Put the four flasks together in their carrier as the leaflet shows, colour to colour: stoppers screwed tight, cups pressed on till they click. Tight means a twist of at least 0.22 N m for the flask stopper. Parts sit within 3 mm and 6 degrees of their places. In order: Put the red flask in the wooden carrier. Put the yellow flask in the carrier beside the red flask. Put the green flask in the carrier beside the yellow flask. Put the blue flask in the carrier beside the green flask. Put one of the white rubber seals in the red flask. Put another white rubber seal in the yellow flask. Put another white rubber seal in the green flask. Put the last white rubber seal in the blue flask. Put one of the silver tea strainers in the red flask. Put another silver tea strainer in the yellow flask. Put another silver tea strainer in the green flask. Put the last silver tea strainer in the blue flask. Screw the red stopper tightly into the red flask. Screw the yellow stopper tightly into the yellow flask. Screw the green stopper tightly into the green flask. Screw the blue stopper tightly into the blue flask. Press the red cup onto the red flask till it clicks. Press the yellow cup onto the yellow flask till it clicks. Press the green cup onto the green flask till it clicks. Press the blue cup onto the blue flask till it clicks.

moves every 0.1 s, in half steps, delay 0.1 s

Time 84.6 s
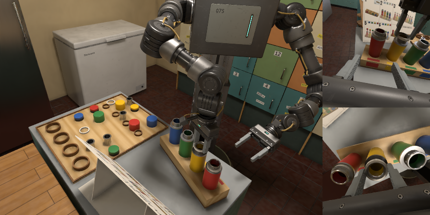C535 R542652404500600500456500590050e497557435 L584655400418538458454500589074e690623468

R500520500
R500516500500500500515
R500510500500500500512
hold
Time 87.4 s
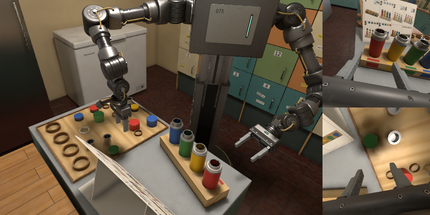C535 R453664446500600500440500580062e430557491 L584654400418538458454500589074e690623468

R392528553498494500500
R392528553498494502500
R392528553500494502500
R394528553500494500500
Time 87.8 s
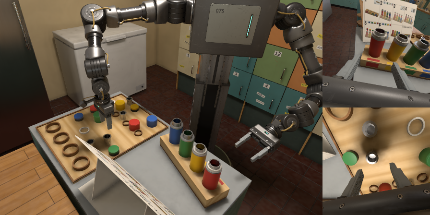C535 R432669457500600500437500577062e426559503 L584655400418538458454500589074e690623468

R394528551500494500500
R398530550
R410530544500496502500
R426530537500496502500
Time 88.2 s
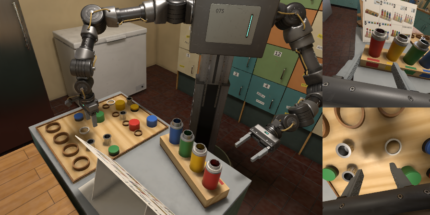C535 R412675467500600500434500575062e425562508 L584655400418538458454500589074e690623468

R449528524
R469526515
R486516507
hold
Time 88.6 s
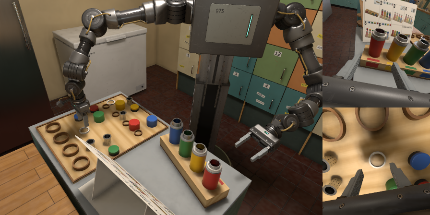C535 R403681471500600500433500574062e426565507 L584655400418538458454500589074e690623468

hold
hold
hold
R500516500
R500532500
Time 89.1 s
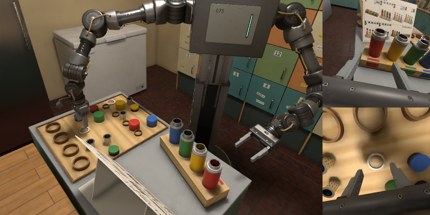C535 R403681471500600500433499574062e426565507 L584655400418538458454500589074e690623468

R500548500
R500550500
R500544500
R500534500498500500500
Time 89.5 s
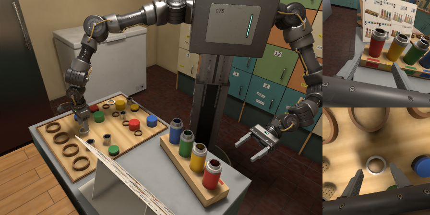C535 R402690471500600500433499574062e428572502 L584655400418538458454500589074e690623468

R500520500
hold
R500500500500500500500
R500498500500500500460
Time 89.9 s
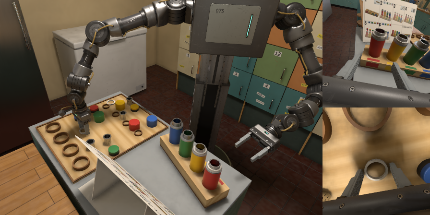C535 R402694471500600500433500574062e429574502 L584655400418538458454500589074e690623468

R500498500500500500460
R500500500500500500460
R500500500500500500460
R500496500500500500490
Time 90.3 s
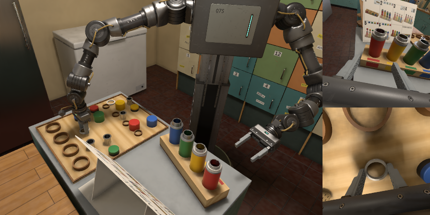C535 R402694471500600500433500574051e429574501 L584655400418538458454500589074e690623468

R500478500500500500490
R500458500500500500490
R500440500
R502438500
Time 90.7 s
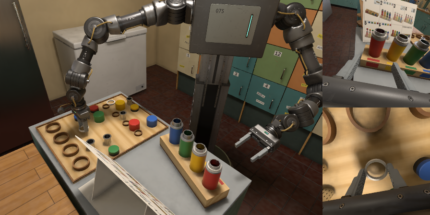C535 R402687471500600500433500574051e427569505 L584655400418538458454500589074e690623468

R500458500
hold
R500498500
hold
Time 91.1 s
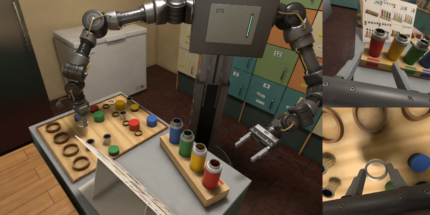C535 R402682471500600500433500574051e426566507 L584655400418538458454500589074e690623468

hold
R516494495
R535488486
R563478475
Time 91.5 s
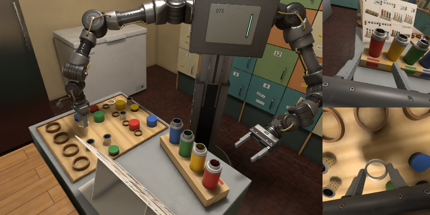C535 R405681470500600500433500574051e426565508 L584655400418538458454500589074e690623468

R583470468
R598464462
R604464461
R608464459
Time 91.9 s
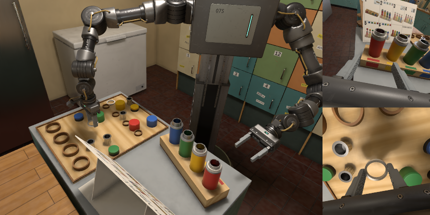C535 R423674463499600499433500574051e425562508 L584655400418538458454500589074e690623468

R608464459
R608464457e510488456
R610464457
R610464459
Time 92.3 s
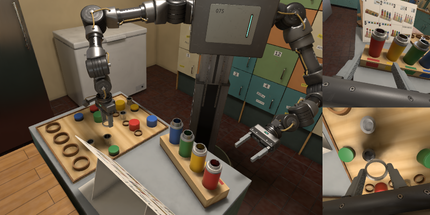C535 R444667455500600499433500574051e427560501 L584655400418538458454500589074e690623468

R610466459
R608466459
R608464459
R608460457e542486414
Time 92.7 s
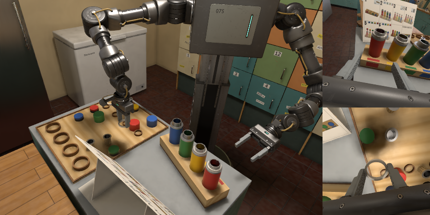C535 R465660447500600499433500574051e432559487 L584655400418538458454500589074e690623468

R608460457
R606460457
R608460459
R608462459
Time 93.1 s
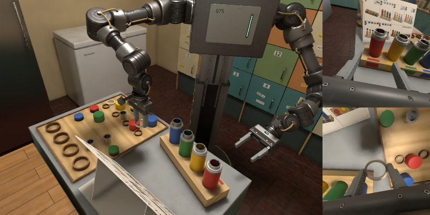C535 R486653439500600499433500574051e442556471 L584655400418538458454500589074e690623468

R608466461
R612472461e584480414
R614478461e594468414
R615486463e601472424
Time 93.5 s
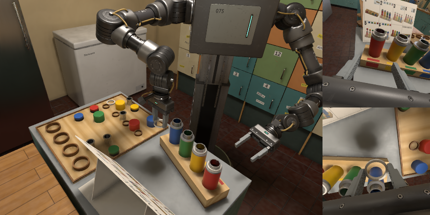C535 R507647431500600500433500574051e458553454 L584655400418538458454500589074e690623468

R611492467e595488432
R601500472e590502448
R583508476
R557514484
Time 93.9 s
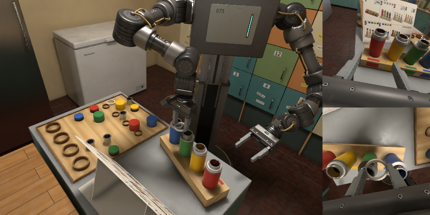C535 R527647425499600500433500574051e475552443 L584655400418538458454500589074e690623468

R536518488
R516512495
hold
hold
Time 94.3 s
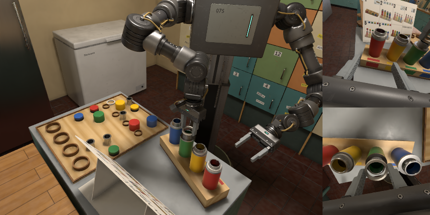C535 R532649424500600500433500574051e480554441 L584655400418538458454500589074e690623468

hold
R500500500
R500502500
R500504500
R498506500500508500500
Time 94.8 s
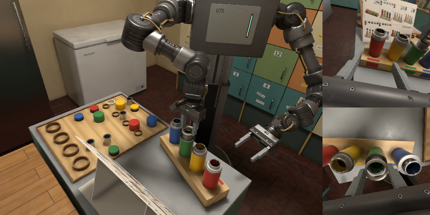C535 R532649424500600500433500574051e480554441 L584655400418538458454500589074e690623468

R498508500500522500500
R500510500500534500500
R500512500500540500500
R500510500500534500500
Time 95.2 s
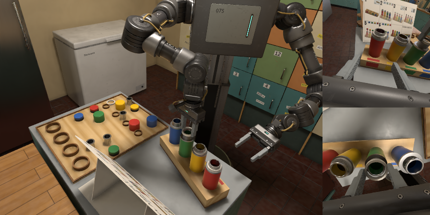C535 R532651424500600500445500584051e480557441 L584655400418538458454500589074e690623468

hold
hold
hold
R500508500
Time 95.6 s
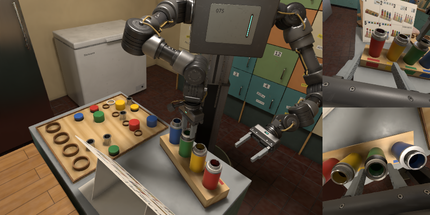C535 R531652424500600500455500589051e480558441 L584655400418538458454500589074e690623468

R500516500
R500520500
R500516500500500500514
R500510502500500500512
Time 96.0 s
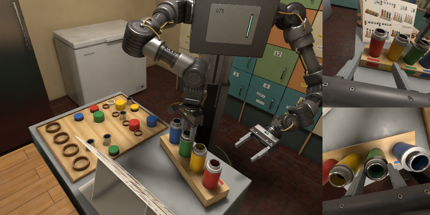C535 R532655424500600500455500589054e480560441 L584655400418538458454500589074e690623468

hold
hold
R500496500
R500482500
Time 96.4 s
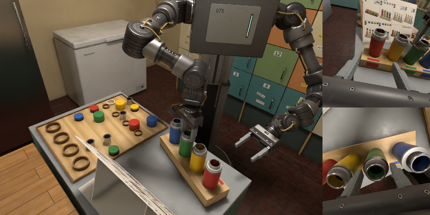C535 R532655424500600500455500589063e480560441 L584655400418538458454500589074e690623468

R496464502
R479456515500496500500
R457460530500492500500e453466520
R430470549500486500500e429470535
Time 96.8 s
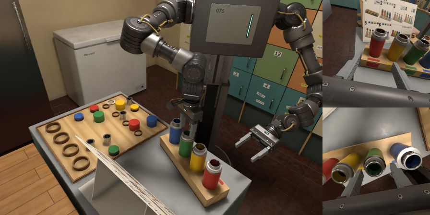C535 R528648426500600500453500588063e475555443 L584655400417537458454500589074e690623468

R411482564502480500500e410478552
R401494572502476500500e401488566
R399508576502474500500e405500570
R403514576500472500500
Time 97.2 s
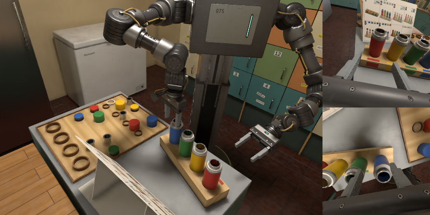C535 R510646439500600500440500580063e457552454 L584655400418538458454500589074e690623468

R405524578500470500500
R409528580500470500500
R409536582500468500500
R412540584500468500500
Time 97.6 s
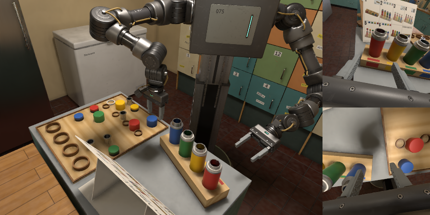C535 R492652455500600500425501566063e440556472 L584655400418538458454500589074e690623468

R416542584502468500500
R420540586500466500500e447512612
R422540587500466500500e451510620
R422538591500466500500
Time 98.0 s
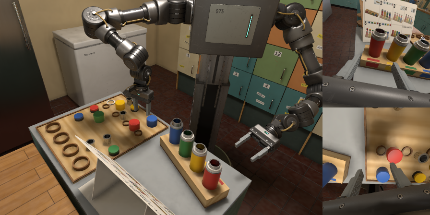C535 R476660471500600500412500548063e429559495 L584655400418538458454500589074e690623468

R424536593500466500500
R424530595500464500500
R426526597498464502500
R428524597498466500500
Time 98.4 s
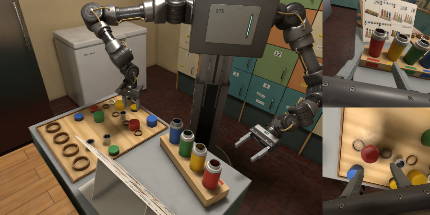C535 R461666490500600500404500526063e423559521 L584655400418538458454500589074e690623468

R428522599500468500500
R428520599500468500500
R428520599500468500500
R428522601500470500500e512466582
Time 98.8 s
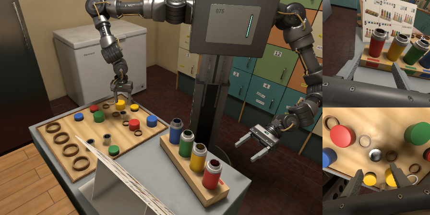C535 R447670509500600500400500505063e424554544 L584655400418538458454500589074e690623468

R428522601500470500500e513464562
R428524599498472500500e510470542
R430526593498474500500e507474524
R438526585500480500500e500480496
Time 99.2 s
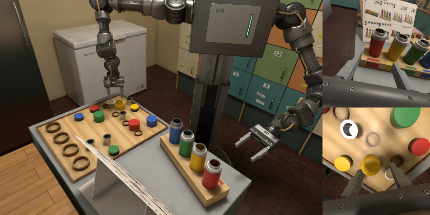C535 R434675528500600500401500487063e426548553 L584655400418537458454500589074e690623468

R447526570500484500500e495492478
R462524548500490502500e493504470
R477522529500494502500e495512474
R491514514
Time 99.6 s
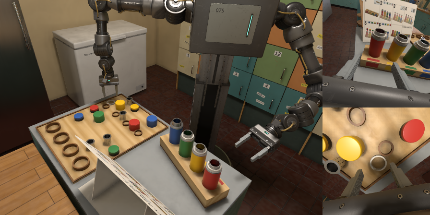C535 R425680539500600500402500479063e425548548 L584655400418538458454500589074e690622468

hold
R500500500
hold
hold
R500516500
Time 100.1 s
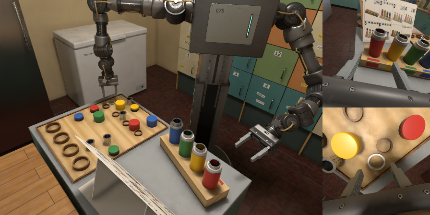C535 R425681540500600500402500478063e424549547 L584655400418538458454500589074e690623468

R500534500
R500548500
R498550500
R500544500
